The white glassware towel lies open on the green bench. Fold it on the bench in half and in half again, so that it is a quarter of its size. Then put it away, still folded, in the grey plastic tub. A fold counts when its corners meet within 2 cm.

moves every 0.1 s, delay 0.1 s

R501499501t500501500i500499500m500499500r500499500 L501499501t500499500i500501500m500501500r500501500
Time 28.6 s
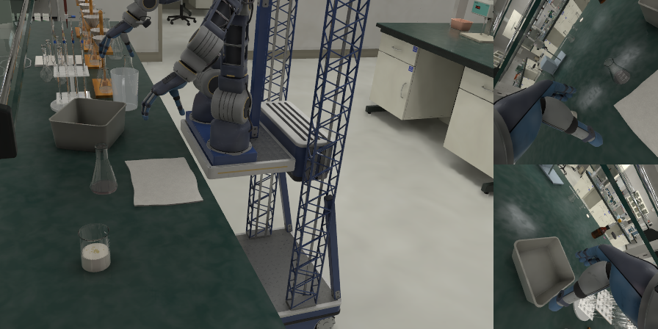C527 R398621681500600500406500467081t513490603i518589604m503589605r489590602e493562729 L456627566500600500594500533081t513510603i518411604m503411605r489410602e499560648

R504504494500496500500t500511501i500488501m500488500r500488500 L498505501500496500500t500489501i500512501m500512500r500512500
R508510484500489500500t500512501i500486501 L493513500500489500500t500488501i500514501r500512500
R510515477500485500500t500514500i500487500m500488500r500489500 L490518500500484500500t500486500i500513500m500512500r500511500
R511517474500483501500t500512500i500489500m500488500r500489500 L489519501499483500500t500488500i500511500m500512500r500512500
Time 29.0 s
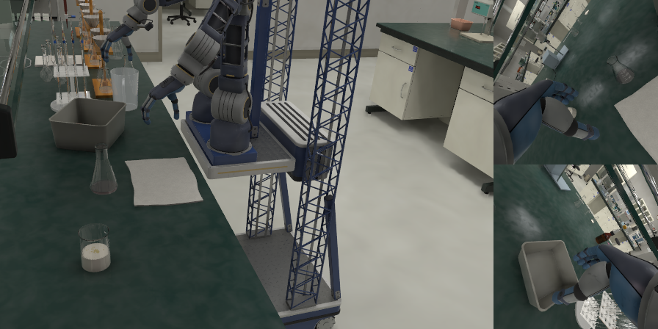C527 R400624676500600500410501457064t513500605i518576605m503579605r489579602e492561729 L454631566500600500590499543064t513500605i518424605m503421605r489421602e499560649

R512517475499482501500t500512500i500490500m500488500r500488500 L489518501499483501500t500488500i500510500m500512500r500512500
R511516477499481500500t500506500i500495500m500495500r500494500 L491517500500482500500t500494500i500505500m500505500r500505500
R510515478500481500500t500501500i500499500m500498500r500495500 L492517501500482500500t500499500i500501500m500502500r500504500
R510515479500482500500t501511498i500494499m500497499 L492516501500482500500t501489498i500506499m500503499r500503500
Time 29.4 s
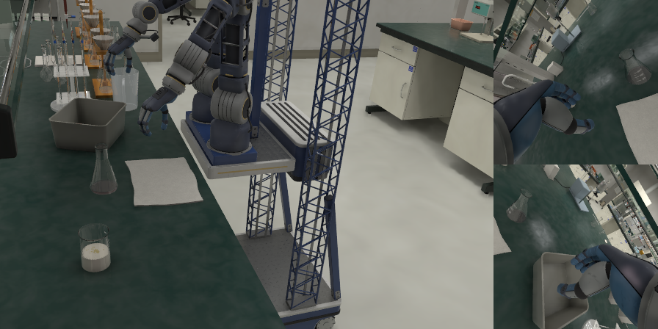C527 R404631665500600500425500434042t513512604i518566605m503568605r490568602e486561729 L449639566500600500575500566042t513488604i518434605m503432605r489432602e498560650

R509513481500482500500t500501500i500499500m500499500 L493515501500482500500t500499500i500501500m500501500
R509512482500482500500t501515498i500491499m500494499 L494514501500482500500t501485498i500509499m500506499
R508511484500482500500t499497500i500502500m500499500 L496512500500483500500t499503500i500498500m500501500
R507510486500483500500t499496500 L496511500500484500500t499504500
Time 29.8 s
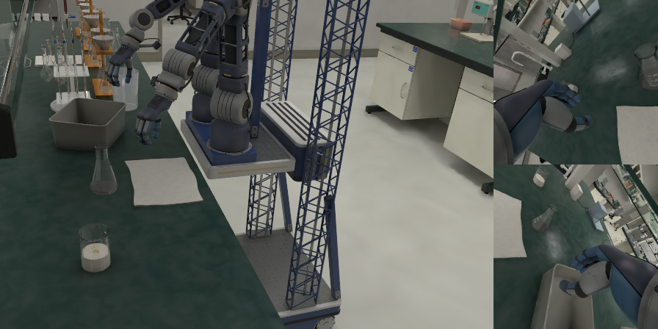C527 R407638657500600500446500416028t513521604i518560605m503564605r490565602e480560726 L446646566500600500555499583028t513479604i518440605m503436605r490435602e497560649

R506510487499483500500t499493501 L496510501500484500500t499507501
R506511488499483500500 L496510501500484501500
R506511489500483500500 L497510500500484501500
R506511489500483500500 L498511500500483500500
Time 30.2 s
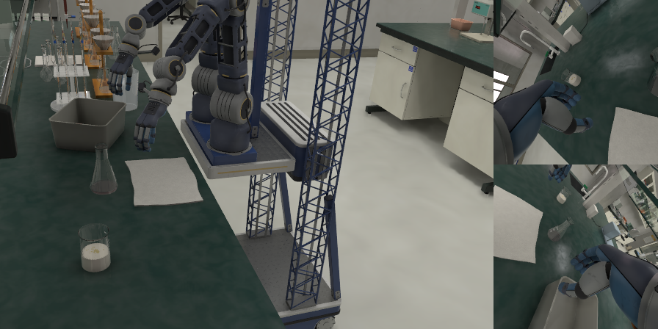C527 R410643651500600500469500405038t512515604i518565605m503565605r490565602e474560721 L443651566500600501534499594038t512486604i518435605m503435605r490435602e494561647

R506510489500482500500 L498510500499482500500
R505510490500481500500 L498510500499482500500
R505511490500481500500 L498509500500482500500
R505510491500482500500 L498509500500482500500
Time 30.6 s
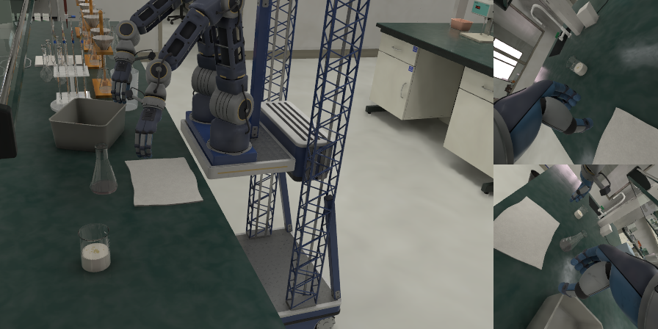C527 R412648646500600500497500400038t512514604i518565605m503565605r490565602e469561712 L442656566500600500508500600038t512486604i518435605m503435605r490435602e490562643

R505510491500482500500 L499508500499482500500
R505510491500482500500 L499508500499482500500
R505510492500482500500 L498509501500482500500
R504509493500482500500 L498509501500482501500
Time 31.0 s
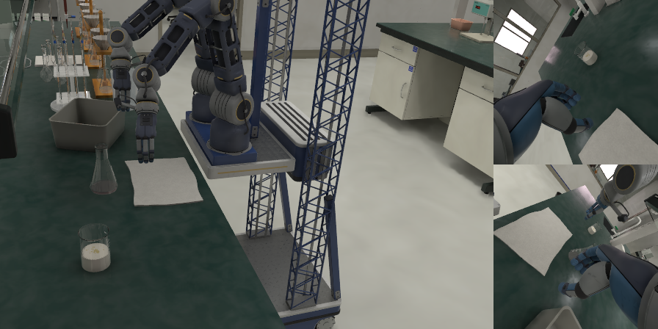C527 R413652641500600500524500403038t512514604i518565605m503565605r490565602e463563703 L441660566500600499481501598038t512486604i518435605m503435605r490435602e484563639

R504510493500481500500 L498508501500482500500
R504510493500481500500 L499508501500483500500
R503509493500482500500 L499508501500483500500
R504509493500482500500 L500508500500482500500
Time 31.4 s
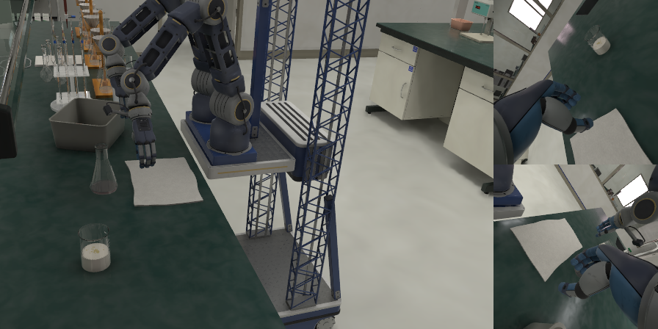C527 R414657638500600500551500414038t512514604i518565605m503565605r490565602e457566696 L440664566500600500455500589038t512486604i518435605m503435605r490435602e478566635

R504510494500482500500 L499507500500483500500e488508486
R503510495500482500500 L499507501500483500500
R503509495500482500500 L499507501500482500500
R503509495500482500500 L499508501500482500500
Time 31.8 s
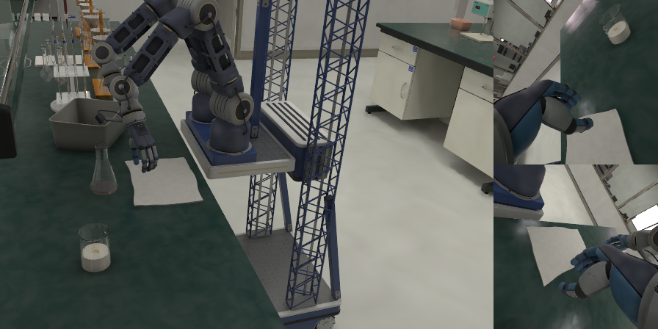C527 R416662635500600500573500431038t512514604i518565605m503565605r490565602e452570689 L439668566500600500433500574038t512486604i518435605m503435605r490435602e472569630

R503510495500481500500e492511482 L499508501500483500500
R503510495500481500500 L500507500500483500500
R503509495500482500500 L500507500500483501500
R503509496500482500500 L500507501500483501500
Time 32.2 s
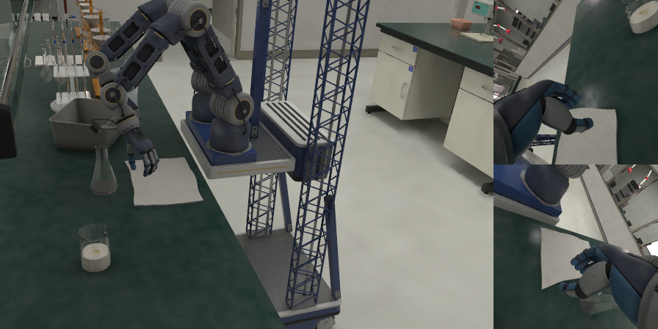C527 R417666633500600500589500455038t512514604i518565605m503565605r490565602e448575682 L439671566500600500416500554038t512486604i518435605m503435605r490435602e466573625

R503510496500482500500 L500506501500482500500
R503510496500482500500 L500506500500482500500
R502509497500482500500 L500507500500483500500
R502509497499482500500 L500507501500483500500
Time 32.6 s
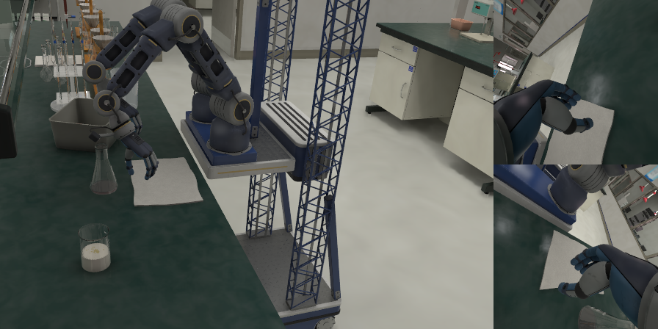C527 R417671631500600500598500481038t512514604i518565605m503565605r490565602e444580676 L438675566500600500404500529038t512486604i518435605m503435605r490435602e461577621

R502510497500482500500 L500507501500483500500
R502510497500482501500e499512485 L500507500500482500500
R502510498500481501500 L500506500500482500500
R502509498500481500500 L500506501500483500500
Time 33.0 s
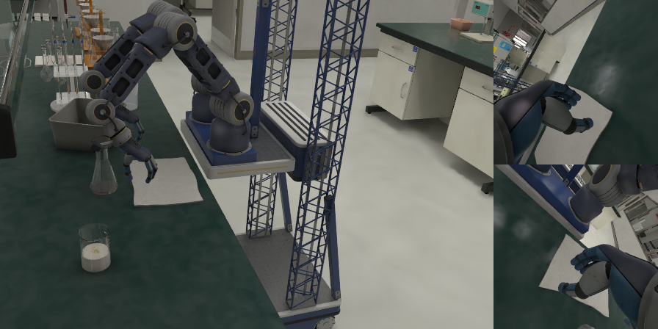C527 R418675629499600500600501509038t512514604i518565605m503565605r490565602e442584670 L438678566500600500400500502038t512486604i518435605m503435605r490435602e457582617

R502509498500482500500 L500507501500483500500
R502510498500482500500 L501507500500482500500e498510487
R503510497500483500500 L501507500500483500500
R503513497500489500500 L500509501500488500500
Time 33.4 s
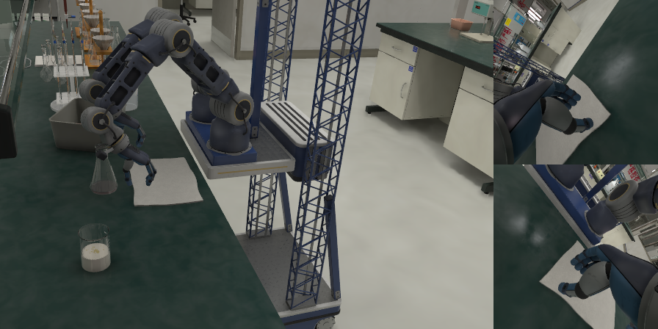C527 R418680628500600500593500536038t512514604i518565605m503565605r490565602e441589666 L438682566500600500403500476038t512486604i518435605m503435605r490435602e455586612

R502514497500495500500 L499510501500493501500
R501508498 L500506501
hold
R501499501 L501499501
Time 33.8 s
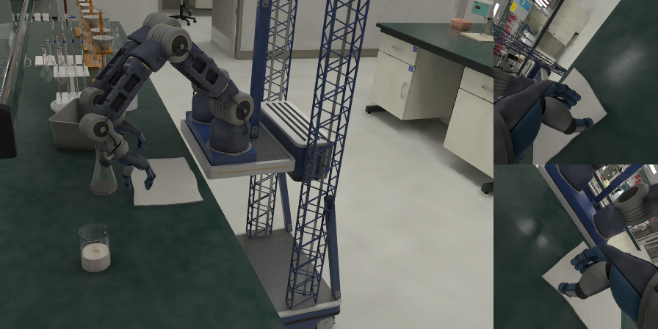C527 R419685627500600500590500543038t512514604i518565605m503565605r490565602e441592662 L437685566500600500406500467038t512486604i518435605m503435605r490435602e454589609

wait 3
R501499502 L501498501
hold
R501498501
L501499501
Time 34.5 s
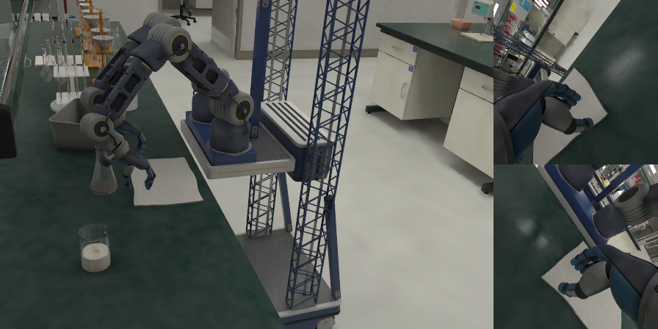C527 R419685627500600500590500543038t512514604i518565605m503565605r490565602e441592663 L437685567500600500406500467038t512486604i518435605m503435605r490435602e454589610

hold
hold
R500506501 L500505501500500499500
R499516501 L499515501
R499522500500500499500e488513495 L499520501500500499500
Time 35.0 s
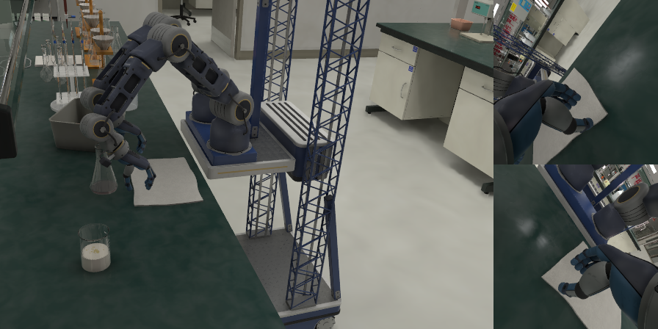C527 R419685627500600500590500543038t512514604i518565605m503565605r490565602e440592662 L437686567500600500406500467038t512486604i518435605m503435605r490435602e453590609

R499520500e487513496 L500519501
R500516500500500499500 L500515501
R501511500 L500511501
R501506501 L500506500
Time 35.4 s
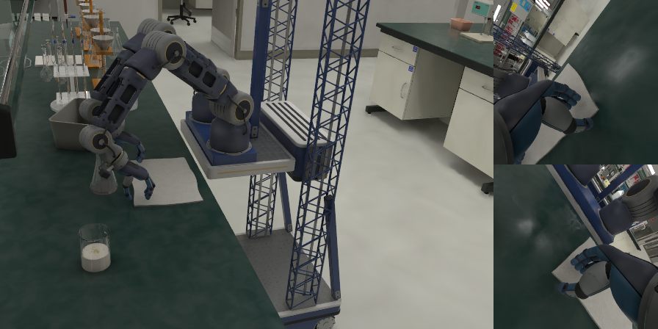C527 R418694627501600500590499543038t512514604i518565605m503565605r490565602e436598660 L437694567501600500406501467038t512486604i518435605m503435605r490435602e450594607

L501502500
L501500501
hold
Rt500502500i500499501m500500501r500498500 Lt500498500i500501501m500500501r500501500
Rt500506500i500496500m500496500r500495500 Lt500494500i500504500m500504500r500505500
Ri500495500r500495500 Li500505500r500505500
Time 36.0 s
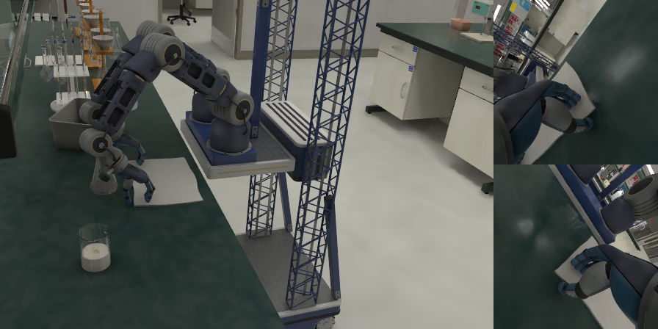C527 R418696627502600500590498543037t512515604i518565605m503565605r490565602e435598660 L437696567501600500406501467037t512485604i518435605m503436605r490435602e449595607

Rt500505500i500495500m500495500r500495500 Lt500495500i500505500m500505500r500505500
Rt500504500i500495500m500496500r500494500 Lt500496500i500505500m500504500r500505500
Rt500504500i500495500m500496500r500494500 Lt500496500i500505500m500504500r500505500
Rt500504500i500495500m500495500r500494500 Lt500496500i500505500m500505500r500505500
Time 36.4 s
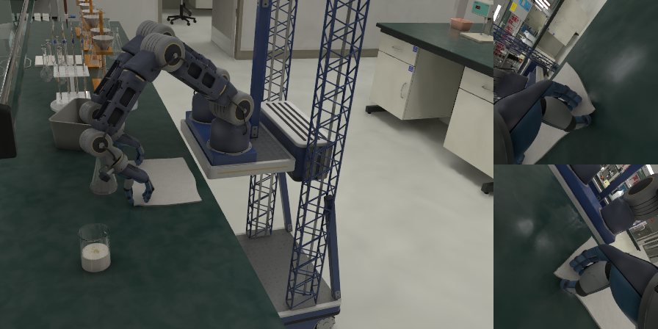C527 R418696627502600500590498543026t512521604i517559605m503559605r490558602e435598660 L437696567501600500406501467026t512479604i518440605m503441605r490442602e449595607

Rt500504500i500495500r500494500 Lt500496500i500505500r500505500
Rt500504500i500495500m500496500r500494500 Lt500496500i500505500m500504500r500505500
Rt500504500i500495500m500496500r500495500 Lt500496500i500505500m500504500r500505500
Rt500505500i500494500m500496500 Lt500496500i500505500m500504500r500505500
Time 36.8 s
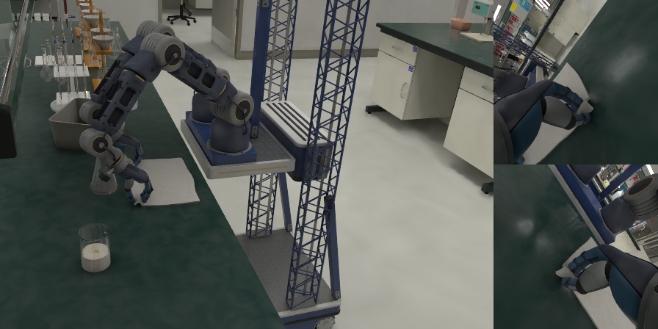C527 R418696627502600500590498543016t512526605i517554605m503554605r490550603e436598660 L437696567501600500406501467016t513474605i517446605m503446605r490448602e449595607

Rt500505500i500494500m500496500 Lt500495500i500506500m500504500
Rm500496501 Lm500504500
Rm500499500r500497500 Lt500498499i500502499m500501500r500503500
Rt502520493i499488496m500495498r500495500 Lt502481493i499512496m500505498r500504500
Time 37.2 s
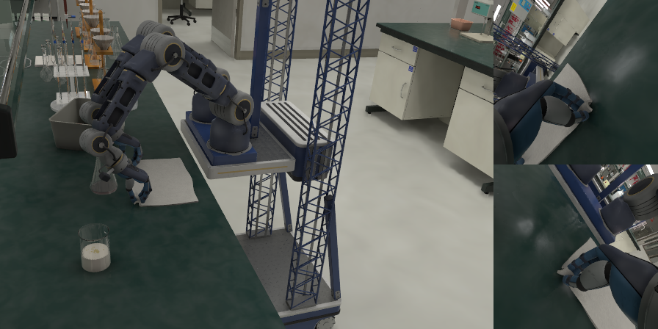C527 R418696627502600500590498543008t512529605i518549606m503550605r490547603e436598660 L437696567501600500406501467008t512471605i518451606m503450605r490453602e449595607

Rt504532484i499481491m500491495 L500499501t504468484i499519492m500509496r500504500
R501498501t503528486i499484492m500492496 L500498501t505467482i499519491m500510495
R501496501t502522490i500487494m501496498 L500496501t505470484i500517492m501509496
R501494501t501517493i498489496m501497499 L501493501t504474487i500516493m501508497
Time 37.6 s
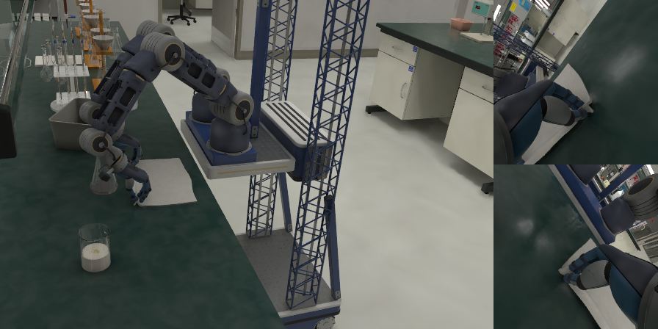C527 R418695627502600500590498543001t513533604i519546605m503547604r489543603e436598660 L437696567501600500406501467002t512467604i517454605m503451605r489456603e449595607

R501494501t501514495i496492497m501497500 L501494500t503478490i500513494m501507497r500501499
Rt501512496i498492497m500498500 L501497500t504482493i503511496m500506498r500502499
Rt502510497i499493498r500499499 Lt504486495i503509497m500505498
Rt502507497i499494498m500498499 Lt502489496i500507497m500504498
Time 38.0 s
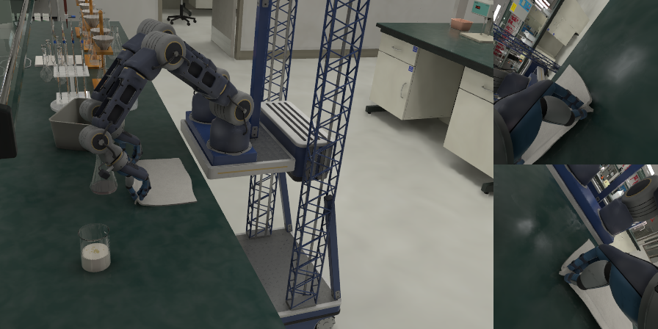C527 R418694627501600500590499543001t512533604i518547606m504548605r489543603e436597661 L437694567501600500406501467002t512467604i517453605m503451605r489457602e450594607

Rt501505499i499495499m500499500 Lt501492498i499505499m500503499
Rt501504499i500496499r500499500 Lt501494498i500504499r500501500
Lt501495499m501502499
Rr500498500
R503495501t502504499i499497499 L503494501t501496499i500503499
R507485503r500499500 L508485502m500502499
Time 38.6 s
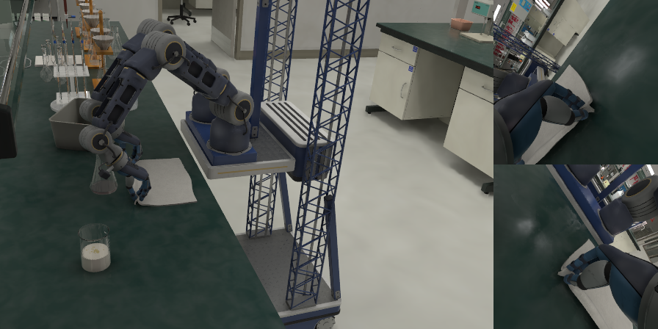C527 R418694627501600500590499543003t511531605i518546606m503548605r489542602e436597661 L437694567501600500406501467004t512469605i518454606m504451606r489458602e450594607

R514479505 L515479504i500502499
R521480507500500501500t501504499 L522479506t500496499
R526484509 L528483507
R529489510 L532489508e520483506
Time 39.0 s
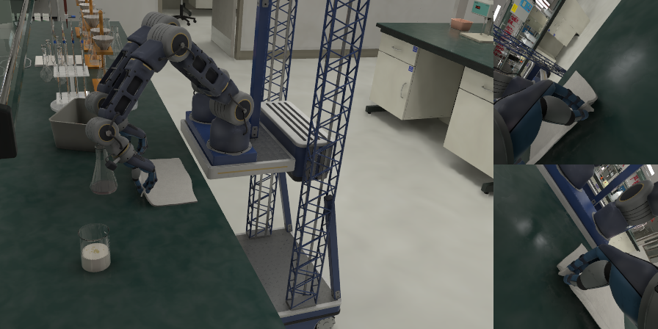C527 R424687628501600500590499543003t511531605i518546606m503548605r489541602e440591664 L443687568501600500406501467005t512469605i518454605m503451606r489458602e455588611

R531495510t502504499 L533495508t501497499i500502500
R531499510 L533499508500500501500
R530505510500500501500i500498499e515490503 L532504508
R529511510t502504499e513494499 L531510507
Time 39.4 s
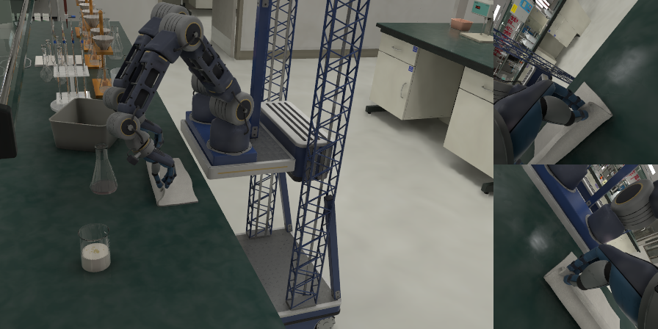C527 R437684632501600500590499543004t511531605i518546606m503548605r489541603e447584668 L457684571500600500406500467005t512470605i518454606m503451606r489458602e463581613

R523515509e507499497 L525515505
R515517506e502504495 L516517503
R508514503 L508514502
R503507502 L504506501
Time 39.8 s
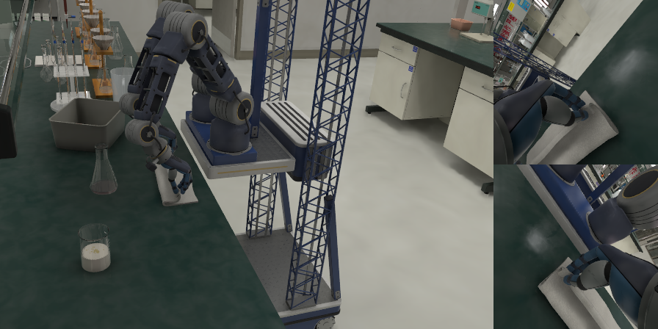C527 R447691635499600500590500543004t511530605i518546606m503547605r489542603e451583667 L467690573500600500406500467005t512470605i518454606m503451605r489458602e465580612

hold
L500499500
hold
R501499502t502502499i500499500m500502500r500501500 L502499501t501498500i500499500m500499500r500499500
R504499503t502493500i500509501m500510501r499511501 L506499502t501507501i500491501m500492501r500490501
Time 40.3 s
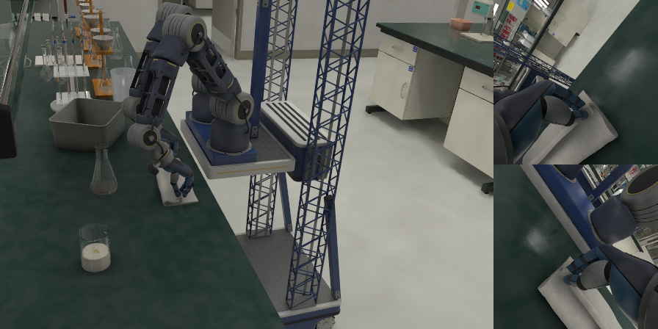C527 R448693635500600500590500543004t511530605i518546606m503547605r489542603e451584666 L468692573500600500406500467005t512470605i518454606m503451605r489458602e465581611

R507498503t502483500i500520501m500515501r500521501 L509498503t501517500i500480500m500482500r499477501
R509497503t501479499i500523499m500516500r499526500 L510498504t501521499i500479499r500475500
R510497504t500484499m500514499r501517499 L510497504i500485499m500486499r501483499
R510497504r501509498 L510496504t500508499r501492498
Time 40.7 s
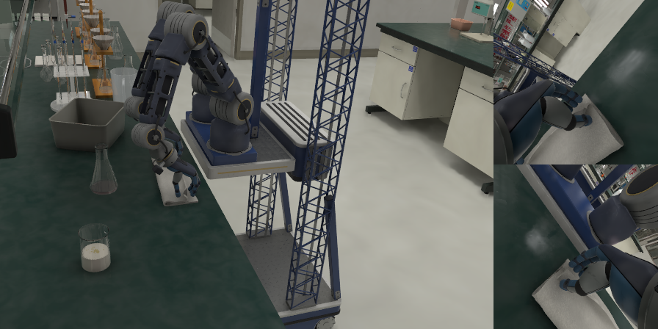C527 R450692636500600500590500543034t513516605i518563606m503562606r488562604e452583667 L471692574500600500406500467035t513484605i518437606m503436606r488437604e466580612

R508494503t500497500m500505500 L509494504
R506490502 L507491503m500499500
R504487502499504500500 L506488502r500499500
R501485501500511500500 L505485500
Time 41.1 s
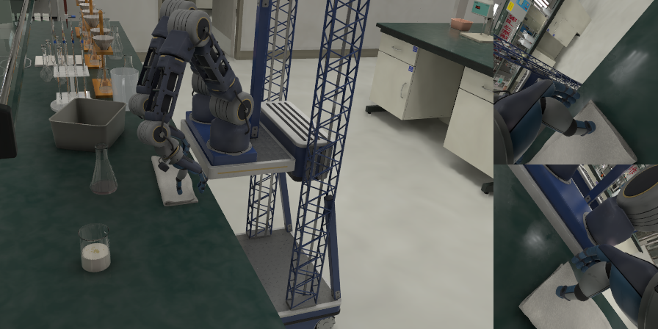C527 R454690637500600500590500543050t513508604i518571605m503570605r489570602e454580669 L475690575500600500406500467050t513492604i518430606m503429605r489430602e468578614

R499485499500517500500 L506483499
R498489499500519499500 L508480498
R497492500500519499500 L511478496500498500500
R498493500500518499500e502494508 L514477493500497500500
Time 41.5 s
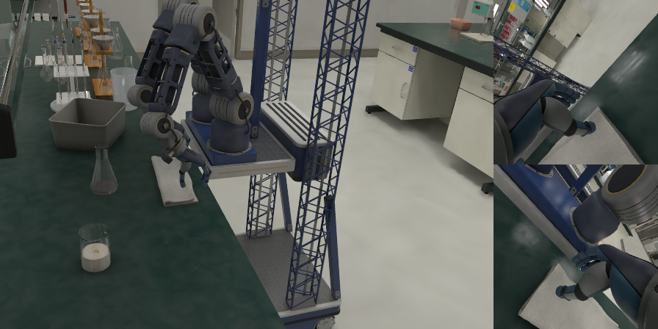C527 R453684637500600500598500522050t513508604i518571605m503571605r489571602e454576675 L477683575500600500406500467050t513492604i518430606m503429605r489429602e472574617

R498494500500518500500 L517479491500496500500
R498496500500518500500 L519482489500494500500
R498497500500518499500 L520485488500493500500
R498498500499519499500 L521487487500492500500
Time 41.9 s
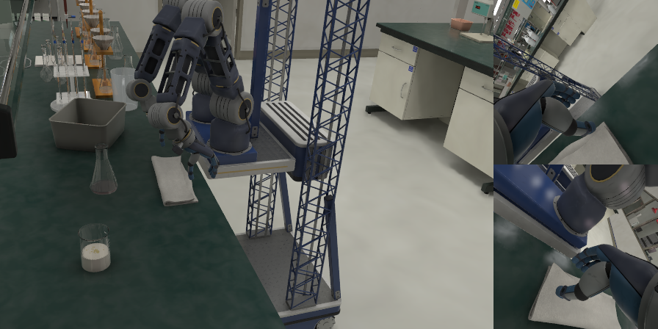C527 R452682637501600500600499494050t513508604i518571605m503571605r489571602e454574678 L484674570500600500408500461050t513492604i518430606m503429605r489429602e477572619

R498498500499519500500 L521490486500491500500e510502491
R498498500500518500500 L522491485500491500500
R499499500500518499500 L522492484500491500500
R498500500500518499500 L522492484500491500500
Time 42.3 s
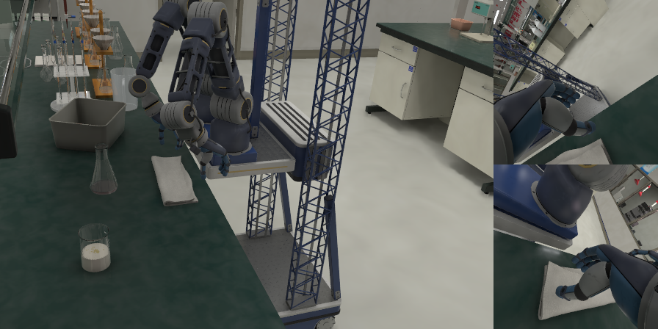C527 R451681636502600499594498466050t513508604i518571605m503571605r489571602e455572683 L493669564500600500414500449050t513492604i518430606m503429605r489429602e481573615

R498500499499518500500 L522492485499491500500
R498500500499519500500 L522493485499491500500
R498499500499519500500 L522493485500491500500
R498500500500518499500 L521492485500491500500
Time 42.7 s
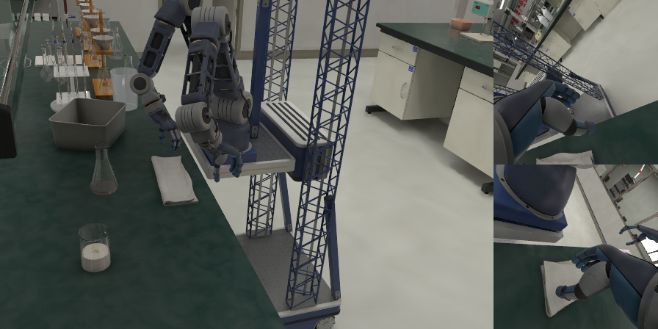C527 R450682636502600498581497441050t513508604i518571605m503571605r489571602e455570686 L502666556500600500422500437050t513492604i518430606m503429605r489429602e483575610

R499501500500518499500 L520492485500492500500
R499501500499518500500 L518494486500492500500
R498501500499518500500 L517495488500493500500
R498502500499518500500 L515495490500494500500
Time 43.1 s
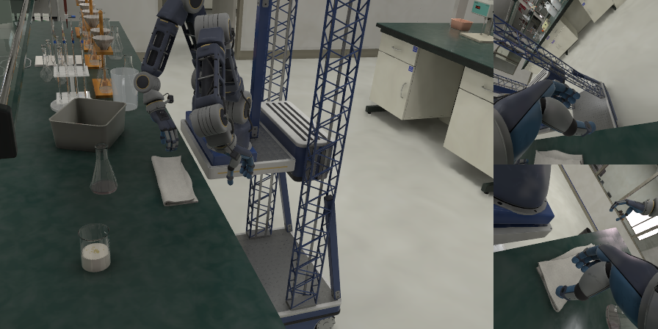C527 R449682635502600497561496421050t513508604i518571605m503571605r489571602e456568690 L510663549500600500431500428050t513492604i518430606m503429605r489429602e486579604

R498503500499518500500 L512495492499495500500
R498505501500519500500e506499500 L510496494499496500500
R499505501500515500500 L508497496
R500502500499507500500 L504499499500499500500
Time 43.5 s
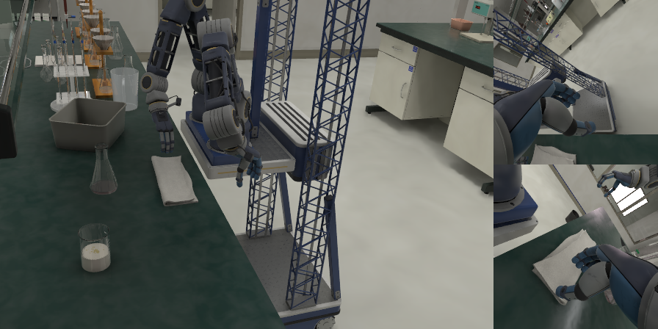C527 R448684635502600496537496407050t513508604i518571605m503571605r489571602e458567691 L516662545500600500437500423050t513492604i518430606m503429605r489429602e488581600

L501499500
hold
hold
R502504502
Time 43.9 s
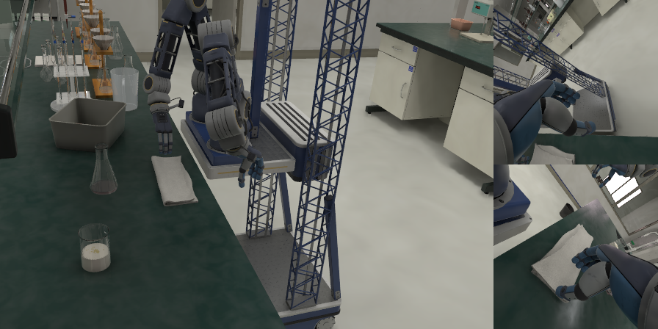C527 R448685635502600495531495405050t513508604i518571605m503571605r489571602e459568690 L516661544500600500438500422050t513492604i518430606m503429605r489429602e488582599

R503510502500501500500
R503513502500502500500
R503513502
R502513501500501500500
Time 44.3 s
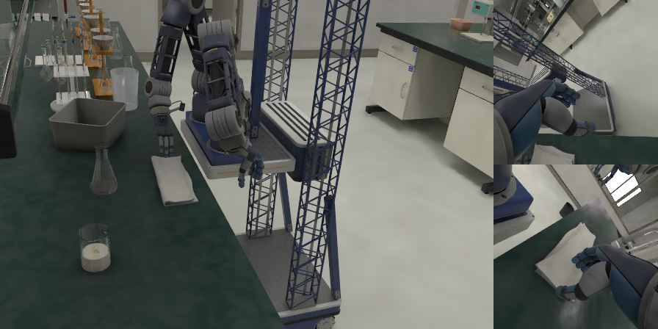C527 R448689635502600495529495405050t513508604i518571605m503571605r489571602e457569687 L516661544500600500437500422050t513492604i518430606m503429605r489429602e488582599

R502514501500501500500
R502511501
R501508501
hold
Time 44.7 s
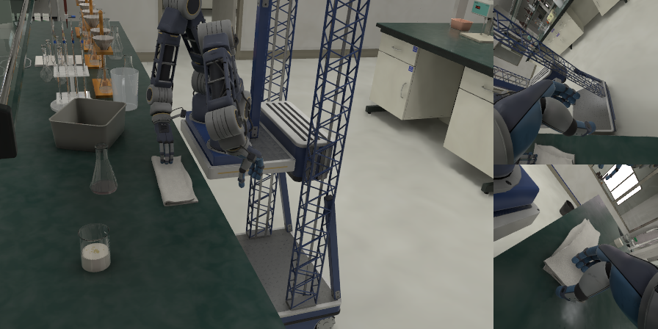C527 R449694635501600495528495404050t513508604i518571605m503571605r489571602e454572682 L516661544500600500437500422050t513492604i518430606m503429605r489429602e488582599

hold
R501500501
hold
Rt500506500i500494500m500495500r500495500
hold
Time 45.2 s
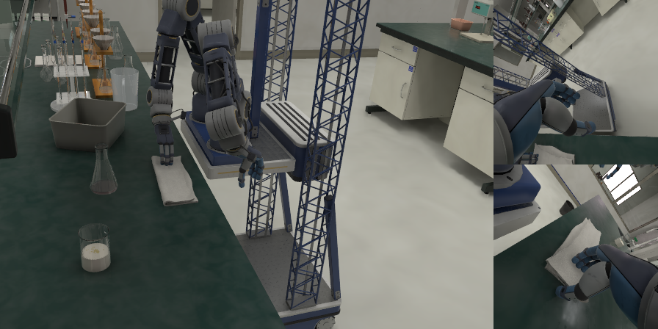C527 R449695635502600495528495404050t513508604i518570605m503570605r489570602e454573680 L516661544500600500437500422050t513492604i518430606m503429605r489429602e488582599

Rt500506500m500495500r500495500
Rt500504500i500495500m500495500r500495500
Rt500504500i500495500m500495500r500495500
Rt500504500m500495500r500495500
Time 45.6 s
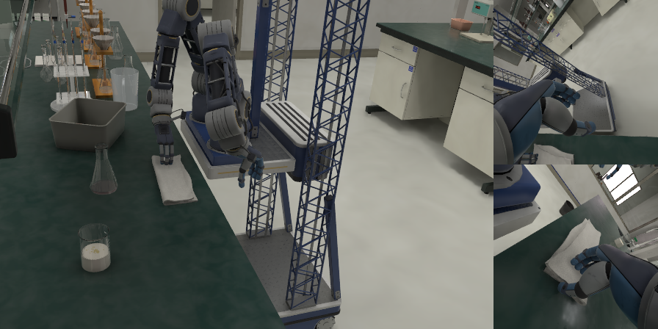C527 R449695635502600495528495404037t513515605i518564605m503564605r489564602e454573680 L516661544500600500437500422050t513492604i518430606m503429605r489429602e488582599

Rt500504500i500496500m500495500r500495500
Rt500504500i500496500m500495500r500495500
Rt500504500i500496500m500495500r500495500
Rt500504500i500496500m500495500r500495500
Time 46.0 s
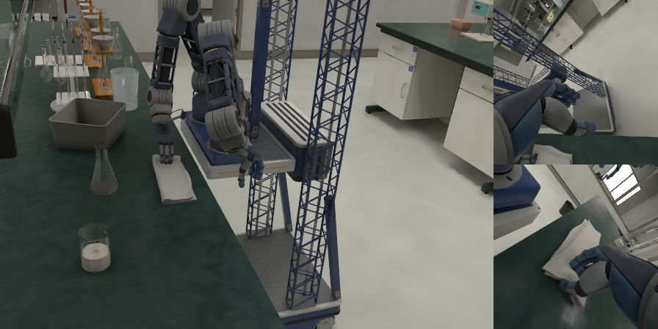C527 R449695635502600495528495404027t513519605i518560605m503559605r489558602e454573680 L516661544500600500437500422050t513492604i518430606m503429605r489429602e488582599

Rt500505500i500496500m500495500r500495500
Rt500505500i500496500m500495500r500495500
Rt500505500i500496500m500495500r500495500
Rt500505500i500496500m500495500r500495500
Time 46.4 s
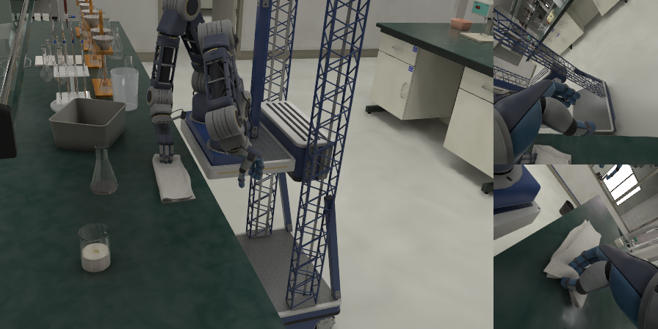C527 R449695635502600495528495404017t513524605i518555605m503553605r489552602e454573680 L516661544500600500437500422050t513492604i518430606m503429605r489429602e488582599

Rt500505500i500496500m500495500r500494500
Rt500506500i500496500m500495500r500494500
Rt500506499i500495500m500495500r500494500
R500500502t500507499i500495500m500494500r500494499
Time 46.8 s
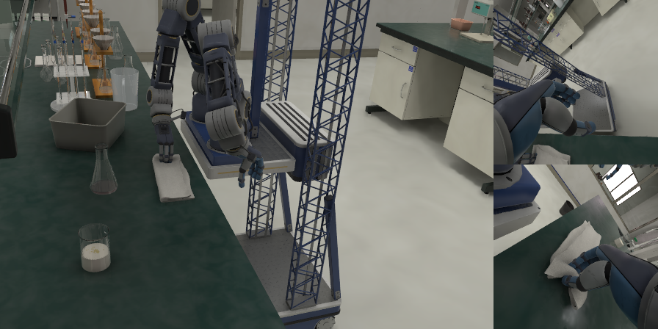C527 R449695635502600495528495404010t513528605i518551605m503549606r489546603e454573681 L516661544500600500437500422050t513492604i518430606m503429605r489429602e488582599

R500499502t500503499i500494500m500498500r500493499
R500497502i500493499
R501496501i500492499m500500499
R501495501i500492499
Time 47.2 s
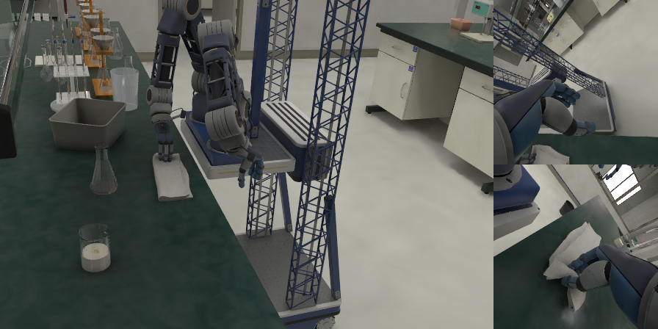C527 R449694635501600495528495404009t513526606i518547606m503547606r489539602e454572682 L516661544500600500437500422050t513492604i518430606m503429605r489429602e488582599

R501495501i500492498r501499500
R501496501t501514496i499492497m500496498r501500500
Rt503531488i498484493m501491496r501499500
Rt506544476i497477487m501487494
